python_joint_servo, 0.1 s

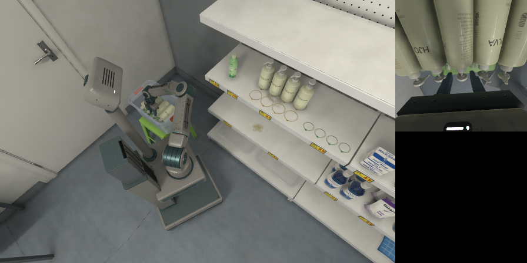R joints -50 77 62 90 -64 59 -76, 43 545 571, -17 -7 -98, 41 -91 0, 41. Torso joints 330. Base. Camera 83 -446 1890, 13 45 -88, 90 -43 -9
arm.servo_j([-0.880, 1.350, 1.075, 1.578, -1.122, 1.029, -1.327])
arm.gripper.move(0.041)
torso.move(0.330)
base.move(0.000, 0.000, 0.000)

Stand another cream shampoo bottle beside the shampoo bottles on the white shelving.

arm.servo_j([-0.883, 1.355, 1.069, 1.579, -1.129, 1.021, -1.322])
